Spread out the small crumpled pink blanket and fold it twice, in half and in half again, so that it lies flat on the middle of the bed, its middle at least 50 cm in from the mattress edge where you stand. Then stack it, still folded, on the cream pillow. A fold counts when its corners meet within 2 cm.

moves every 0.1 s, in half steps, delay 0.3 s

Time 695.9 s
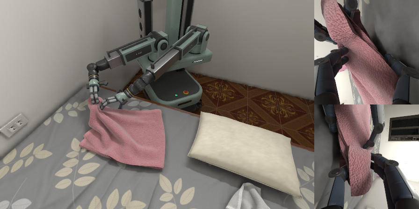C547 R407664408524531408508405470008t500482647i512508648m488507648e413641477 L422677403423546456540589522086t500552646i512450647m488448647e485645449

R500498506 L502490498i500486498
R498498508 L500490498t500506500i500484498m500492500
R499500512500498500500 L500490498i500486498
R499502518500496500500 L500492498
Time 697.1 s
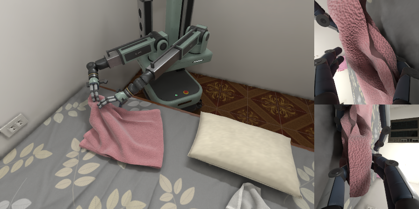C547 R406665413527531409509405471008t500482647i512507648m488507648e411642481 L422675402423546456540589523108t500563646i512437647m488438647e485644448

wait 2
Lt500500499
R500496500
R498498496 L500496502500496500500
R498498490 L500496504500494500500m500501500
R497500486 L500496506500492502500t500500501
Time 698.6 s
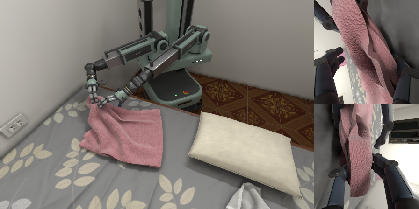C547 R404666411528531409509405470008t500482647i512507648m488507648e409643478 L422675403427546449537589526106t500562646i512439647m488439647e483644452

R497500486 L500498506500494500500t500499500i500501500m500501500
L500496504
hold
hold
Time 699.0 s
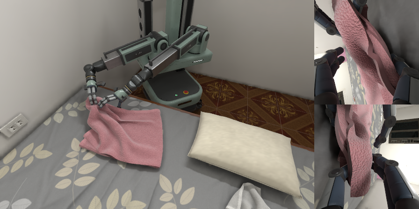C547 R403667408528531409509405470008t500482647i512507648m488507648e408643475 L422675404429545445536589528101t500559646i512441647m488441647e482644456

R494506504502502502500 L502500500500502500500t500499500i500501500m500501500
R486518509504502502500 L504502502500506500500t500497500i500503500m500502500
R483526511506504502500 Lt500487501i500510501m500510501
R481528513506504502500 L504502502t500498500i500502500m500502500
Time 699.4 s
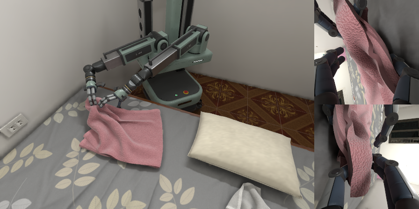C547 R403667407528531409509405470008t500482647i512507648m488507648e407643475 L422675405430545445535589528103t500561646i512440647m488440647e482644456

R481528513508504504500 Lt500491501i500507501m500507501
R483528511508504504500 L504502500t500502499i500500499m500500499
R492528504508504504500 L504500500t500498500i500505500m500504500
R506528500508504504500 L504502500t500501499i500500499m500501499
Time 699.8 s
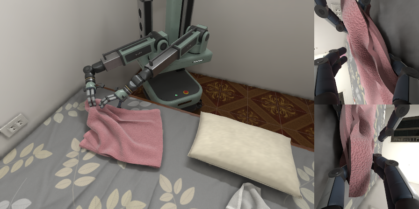C547 R399672409526535410509406466008t500482647i512507648m488507648e406646476 L422676405428545447536589527091t500554646i512446647m488446647e483645456

R514526495510504502500 L504502502t500495500i500505500m500505500
R520526493510502502500 L504502502t500498500i500501500m500502500
R520526491510502502500 L502502502t500495500i500505500m500504500
R520526491508502504500 L502502502t500499500i500501500m500502500
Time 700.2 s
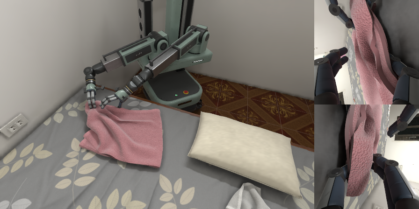C547 R399678410523540411510408462008t500482647i512507648m488507648e407648476 L423676405428545447536589527086t500552646i512449647m488449647e483645456

R520528491508504504500 L502502502t500495500i500505500m500504500
R520526491508504502500 L502502502502500500500t500498500i500502500m500502500
R514516493506502502500t500513496i500494497m500493497 L502504502t500494500i500506500m500505500
R508504494t500507497i500502498m500502498 Lt500498500i500502500m500503500
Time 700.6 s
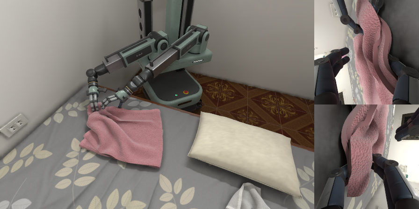C547 R402683408521544413510410457007t500482647i512506647m488507648e410649474 L423677405428545447536589527079t500549646i512452647m488452647e483646456

R506498494504500502500t500502498i500509499m500508499 L504504502500500498500t500496500i500505500m500504500
R504494494t500503498 Lt500488499i500511499m500511499
R504492494t500498499i500511500m500510500 Lt500499500i500503500m500503500
R502492496502500500500t500497499i500510500m500509500 L502500500t500503500i500497500m500498500
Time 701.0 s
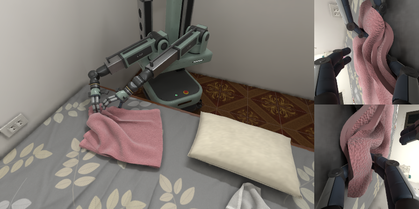C547 R404685407520547414511412454011t500482647i512510647m488511647e412650473 L423678406429546447536589527072t500545646i512457647m488456647e484646456

R502492496t500494499i500511500m500510500 Lt500508500
R502492496502500500500t500493499i500506500m500510499 Lt500504500
R502492496t500495500m500504500
R502494496t500495500i500503500m500503500
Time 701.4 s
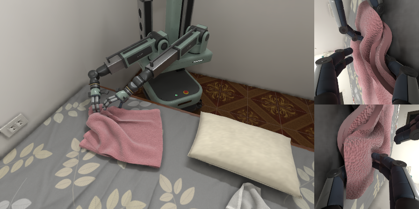C547 R404684406520548415511412453022t500480646i512520646m488520647e413649472 L423679406429546447537589527067t500543646i512459647m488459647e484646456

R502494496502500502500 Lt500499500
R502492496t500495500i500505500m500504500
R502492496
R502492496502500500500
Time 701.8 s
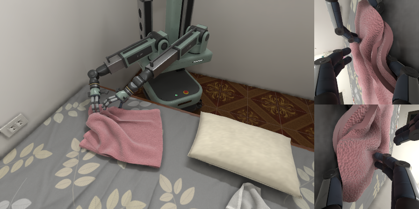C547 R404683406520549415511413452035t500474645i512525647m488526646e413648471 L424679406429546447537589527072t500546646i512457647m488457647e484647456

R502494496
hold
hold
hold
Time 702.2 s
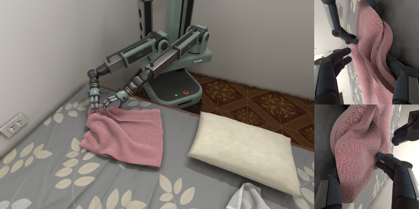C547 R404682405519550415511413451042t500470645i512529647m488529646e413647470 L424679406429546447537589527072t500545646i512457647m488457647e484647456

R500496500t500497500i500503500m500502500
R500494498t500495500i500505500m500505500
R500492498502500500500
R500492498t500494500i500506500m500506500
R502492498502500502500
R500494498502500502500
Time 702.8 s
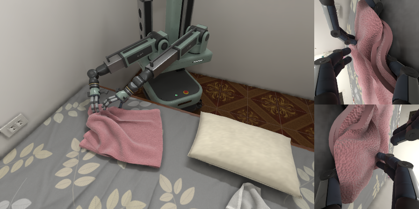C547 R404682405520550416511413451047t500467645i512531647m488531646e413646470 L424679406429546447537589527072t500545646i512457647m488457647e484647456

R490494508502502502500
R481496521502504500500i500501500
R475496529502506500500
R473498531
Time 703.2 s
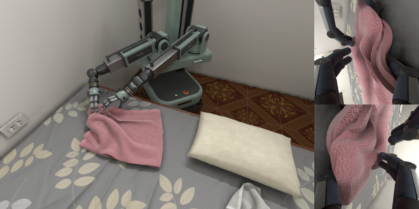C547 R404681404519551416512414450058t500462645i512536647m488537646e413645469 L424679406429546447537589527072t500545646i512457647m488457647e484647456

R471498531502506500500
R471498531502506500500t500499500i500501500m500501500
R472498533502506500500
R472498533500506502500t500501500i500499500m500500501
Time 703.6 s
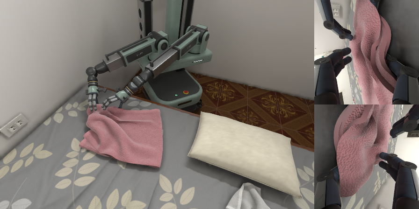C547 R400681409517552416510415449058t500462645i512537646m488537646e410644474 L424679406429546447537589527072t500545646i512457647m488457647e484647456

R470498534500506502500i500499500
R468498534t500501500
R466498534500504500500t500504500i500497500m500496500
R464498534500504500500t500503500m500497499
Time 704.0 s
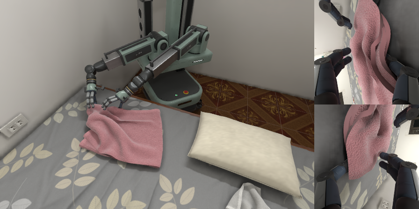C547 R395681414514553416508415448059t500461645i512537646m488537646e408644477 L424679406429546447537589527072t500545646i512457647m488457647e484647456

R466498534500504500500t500503500m500497499
R466498536500504500500t500502500i500498500m500498500
R466498536500504500500t500503500i500497500m500497500
R466498534500504500500t500500501i500499500m500500501
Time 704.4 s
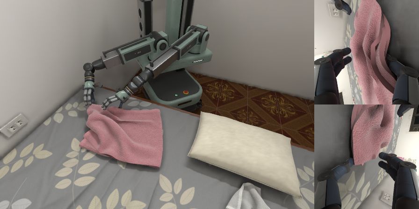C547 R388681421512553416507415448053t500464645i512535647m488534647e403644483 L424679406429546447537589527072t500545646i512457647m488457647e484647456

R477498523t500500501m500499500
Rm500501500
hold
Rt500500499
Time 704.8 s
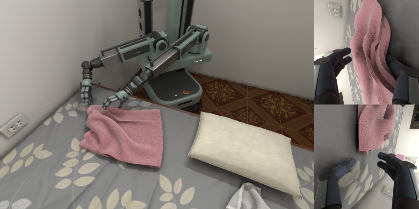C547 R383681426510553416506415448049t500466645i512533647m488533647e400645487 L424679406429546447537589527072t500545646i512457647m488457647e484647456

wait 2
R496490498499520470500t500503500i500499500m500498500
R492484494495538440500t500506499i500496499m500496499
R488480493492548418500t500505500i500495500m500495500
R488480493492550410500t500504500i500495500m500495500
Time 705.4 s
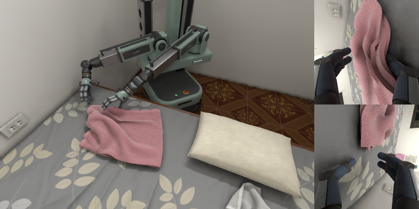C547 R381681428509553415505415448050t500466645i512533647m488533647e399645488 L424679406429546447537589527072t500545646i512457647m488457647e484647456

R488486491493554400500t500504501i500496501m500496501
R489492486495558390500t500504500i500496500m500495500
R491496484494558382500t500504500i500495500m500495500
R491498482492556378500t500505500i500495500m500494500
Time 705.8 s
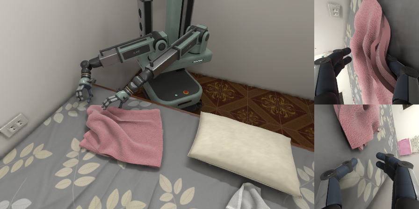C547 R379678426508545411452424457040t500471645i512528646m488529647e397646489 L424679406429546447537589527072t500545646i512457647m488457647e484647456

R491498482492554378500i500495500m500495500
R491500482492552376500t500504500i500495500m500495500
R493500482490550376500t500505500i500495500m500495500
R493500482490546376500t500505500i500495500m500495500
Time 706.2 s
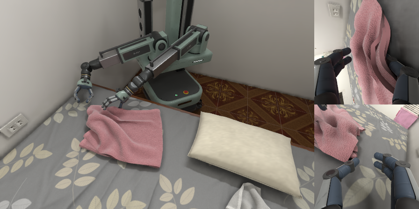C547 R377678423506537407404475484030t500476645i512523647m488523647e397650488 L424679406429546447537589527072t500545646i512457647m488457647e484647456

R493502484490542382500t500502500i500498500m500499500
R495506486493536388500t500503499i500497499m500497499
R497508486493532392500t500502500i500497500m500497500
R499508486493530394500t500503499i500498499m500497499
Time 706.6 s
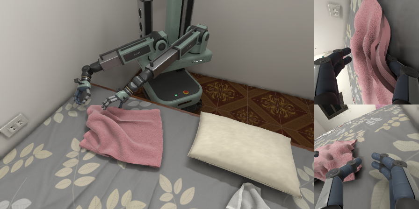C547 R376678420502529404412547512019t500482645i512518647m488517647e397654487 L424679406429546447537589527072t500545646i512457647m488457647e484647456

R499510484491530396500t500502500i500497500m500498500
R499510486491528402500t500502500m500498500
R500506490495520430500t500501501m500499501
Rt500502500m500498500
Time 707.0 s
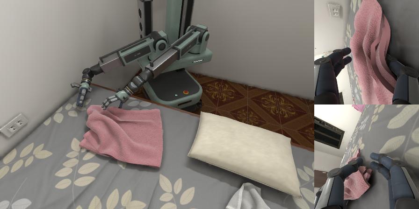C547 R375679418500524403454586521015t500484645i512516646m488515646e397657486 L424679406429546447537589527072t500545646i512457647m488457647e484647456

Rt500500501m500500501
Rm500501500
Rt500499500m500501500
hold
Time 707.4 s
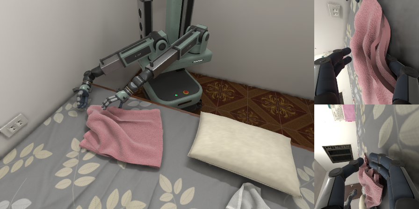C547 R375681416498521402500598521011t500486645i512514646m488513647e398660485 L424679406429546447537589527072t500545646i512457647m488457647e484647456

R502496506t500495500i500505501m500505500
R503494516
R503492524500498500500t500491500i500509500m500508500
R501492528m500506500
R501492530t500491500i500510500m500509500
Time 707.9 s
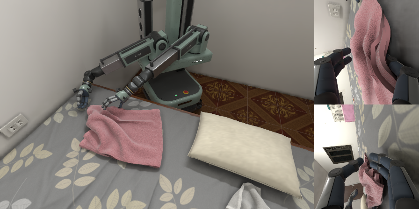C547 R375681417498521402500598521015t500483646i512515647m488516647e398660485 L424679406429546447537589527072t500545646i512457647m488457647e484647456

R503492530i500507500
R503492530t500491500i500510500m500510500
R503492530500498500500i500507500
R503492530t500491500i500509500m500509500
